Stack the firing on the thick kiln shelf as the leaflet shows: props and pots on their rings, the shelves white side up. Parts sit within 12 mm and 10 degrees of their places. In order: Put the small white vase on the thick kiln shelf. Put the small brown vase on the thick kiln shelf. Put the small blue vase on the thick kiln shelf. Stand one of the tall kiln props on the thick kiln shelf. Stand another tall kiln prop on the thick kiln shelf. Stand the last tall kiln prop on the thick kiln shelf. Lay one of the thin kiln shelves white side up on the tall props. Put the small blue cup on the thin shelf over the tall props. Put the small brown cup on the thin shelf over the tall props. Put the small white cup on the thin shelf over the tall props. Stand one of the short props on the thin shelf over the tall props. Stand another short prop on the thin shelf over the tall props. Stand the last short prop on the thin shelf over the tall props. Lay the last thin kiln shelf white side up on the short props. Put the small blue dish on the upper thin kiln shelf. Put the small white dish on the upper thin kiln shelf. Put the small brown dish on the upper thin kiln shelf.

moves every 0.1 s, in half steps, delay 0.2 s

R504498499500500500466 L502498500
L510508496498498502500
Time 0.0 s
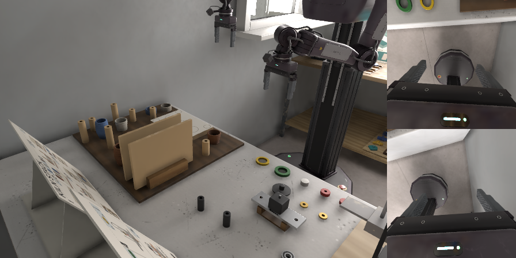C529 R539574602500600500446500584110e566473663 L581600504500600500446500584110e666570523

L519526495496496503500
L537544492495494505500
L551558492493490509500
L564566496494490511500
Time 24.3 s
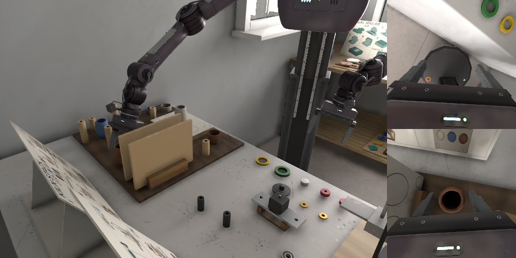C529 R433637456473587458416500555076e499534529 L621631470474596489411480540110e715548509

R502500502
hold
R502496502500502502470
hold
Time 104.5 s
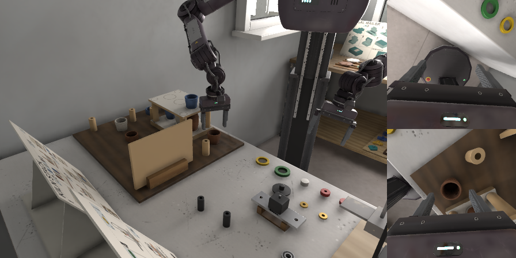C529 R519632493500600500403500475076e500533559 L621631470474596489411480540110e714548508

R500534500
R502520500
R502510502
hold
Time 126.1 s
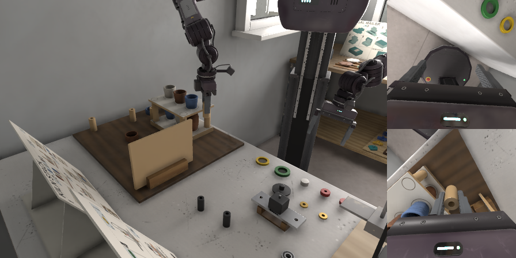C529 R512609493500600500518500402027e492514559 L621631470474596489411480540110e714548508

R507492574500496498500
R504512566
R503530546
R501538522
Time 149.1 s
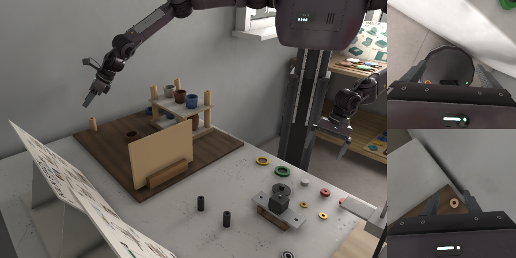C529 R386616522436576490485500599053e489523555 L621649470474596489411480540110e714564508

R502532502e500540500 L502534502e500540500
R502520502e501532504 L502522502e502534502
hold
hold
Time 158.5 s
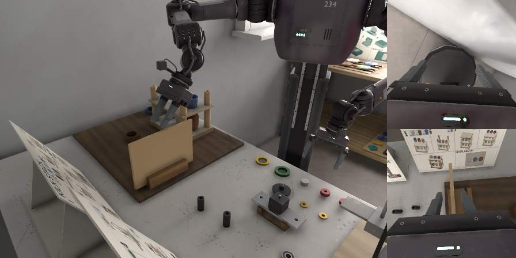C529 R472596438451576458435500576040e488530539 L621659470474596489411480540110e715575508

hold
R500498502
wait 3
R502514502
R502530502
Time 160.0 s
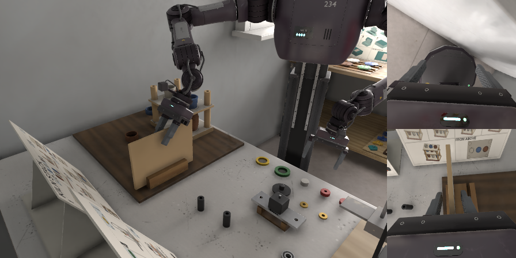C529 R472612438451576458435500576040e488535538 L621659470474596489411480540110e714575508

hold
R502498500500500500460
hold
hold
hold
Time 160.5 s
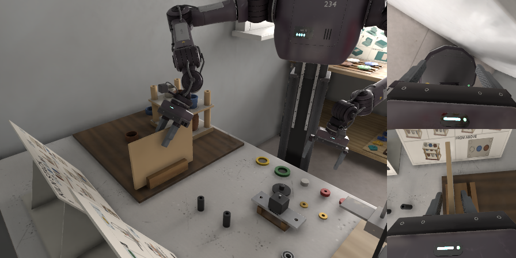C529 R472613438451576458434500576040e488535538 L621659470474596489411480540110e714575508

hold
hold
hold
hold
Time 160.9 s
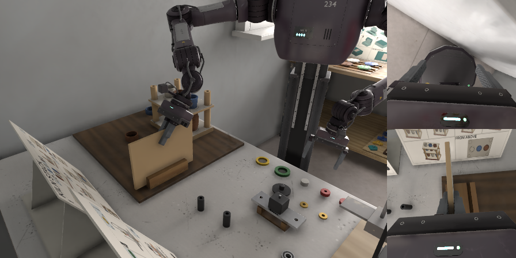C529 R472613438451576458435499576010e488535538 L621659470474596489411480540110e714575508

R502488500
R502470500
R502442500e498478500
R504418499
R504398501
R502386502
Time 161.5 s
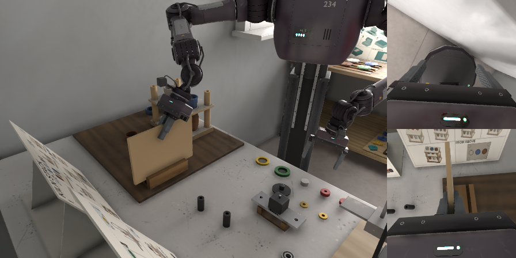C529 R471606438451577458434499575010e488533538 L621659470474596489411480540110e715575508

R502382502
R504384501e501468492
R504388499e500468488
R504394499e502458488
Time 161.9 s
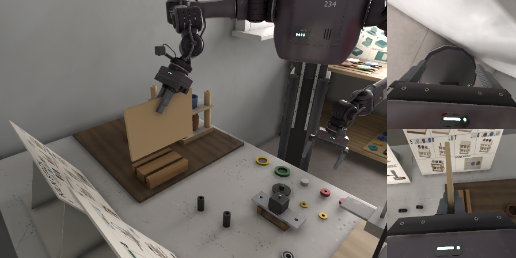C529 R472583438452577459434499575010e488527539 L621659470474596489411480540110e715575508

R502414502e503454491
R502438502e503464495
R504464501e502478500
hold
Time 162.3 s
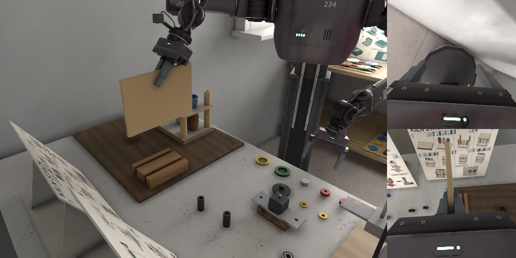C529 R472564438451577458434500576010e488519537 L621659470474596489411480540110e715575508

hold
hold
R504492501
B497500496
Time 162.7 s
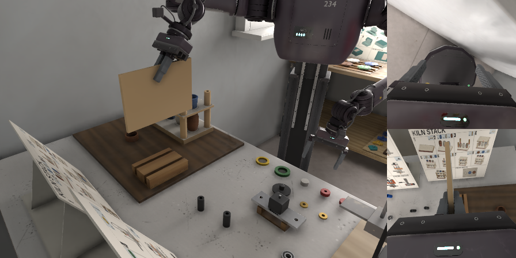C529 R472561438451577458434500576010e488516537 L621659470474596489411480540110e714575508

B490502484
B479505468
B468507454
B461509443
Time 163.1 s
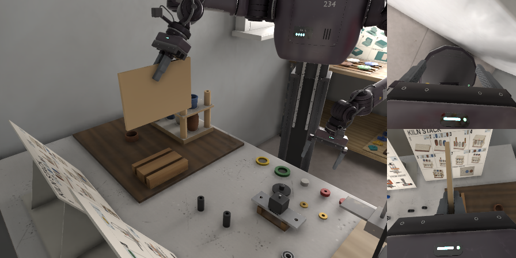C529 R470562444450577460437499578010e489516541 L620659471473596491412480543110e715575508

R507488507498500500500 B457510436
R504494499 B456510434
B458510438
B463509445
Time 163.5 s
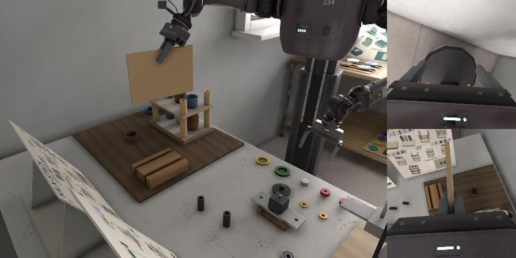C529 R470561488443576469452500588010e504516576 L622659487472596495422480559110e722575504

B471507455
B480504470
B491502486
hold
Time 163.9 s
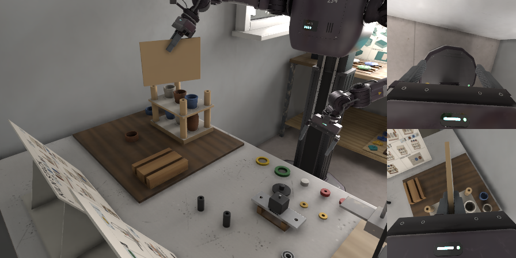C529 R476561524439576478467500594010e525516607 L626659499471596500432480570110e726575500

hold
hold
hold
hold
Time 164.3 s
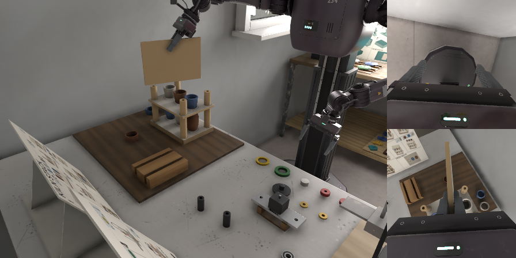C529 R475562526439577479468500595010e528516611 L625659499472596500433480571110e727575500

hold
hold
hold
hold
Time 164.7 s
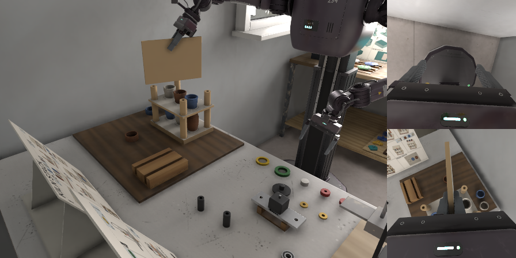C529 R476561527439576479468500595010e528516612 L626659499471596500433480571110e727575499

R506496501504494501500
R511498504509488505500e503492506
R511500506513482506500e503492506
R511502504518478509500e503496508
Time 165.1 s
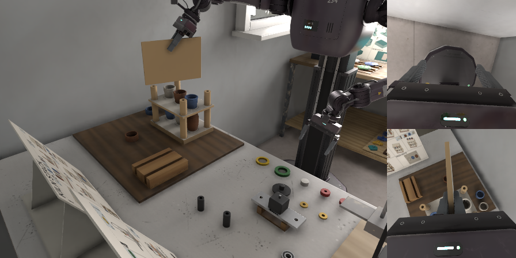C529 R476562526439577479465498594010e529516612 L626659499472596500433480571110e727575499

R513506504520474511500e504498510
R513504504518472511500
R513504506518472511500
R513504506518474513500
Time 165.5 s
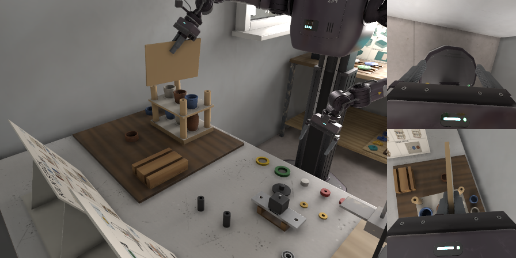C529 R478564527438575478449482584010e529515614 L626659499472596500433480571110e727575499

R513504504519474515500
R512504502517472516500
R513504504517472518500
R513506506515474518500
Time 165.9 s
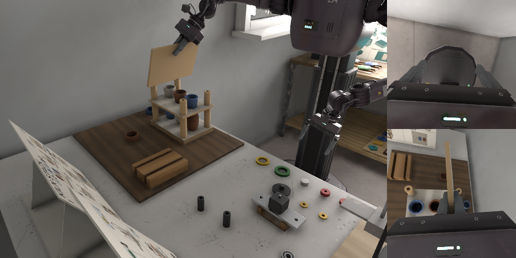C529 R479566528435572474435466568010e531517618 L626659499472596500433480571110e727575499

R513506504515474518500
R512506502515472520500
R512506500513472520500
R512508502511472520500
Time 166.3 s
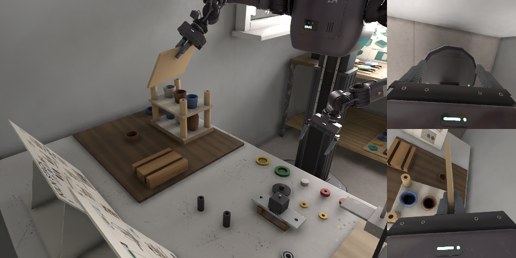C529 R481568529432566468428450548010e534519624 L626659499472596500433480571110e727575499

R513508504509474521500
R513510504510474523500
R514512502508472523500
R514512500506472523500
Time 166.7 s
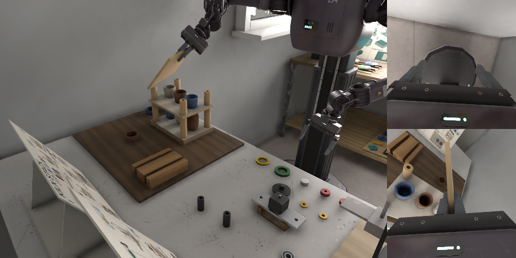C529 R483571529431558458429435528010e539522633 L626659499472596500433480571110e727575499

R514514502506472523500
R512514502506474523500
R512514500504474524500
R514512500502472524500
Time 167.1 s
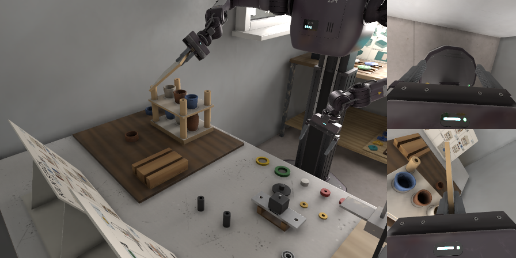C529 R485576529432549445437423509010e547525641 L626659499472596500433480571110e727575499

R516514501500472524500
R517514503498472525500
R514514502498474525500
R514514500496474525500
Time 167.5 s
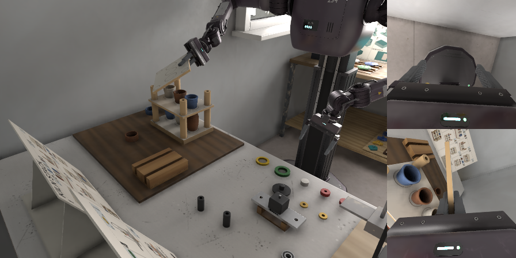C529 R488580529439538431450413496010e551525645 L626659499472596500433480571110e727575499

R516514500494472525500
R516512501494474525500
R518512501492474524500
R518514501490474524500
